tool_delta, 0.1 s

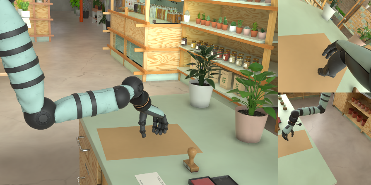R 62 537 1213, 0 100 2, 72 -1 69, 45, tips 15 17 124, 23 78 125, 5 75 125, -13 77 122, -35 78 109. Base. Camera 1482, 1 30 95, 100 -4 0

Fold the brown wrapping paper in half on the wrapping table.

R503502500500498512479t501519496i499490498m500494498r500499500l501498500 B500500500
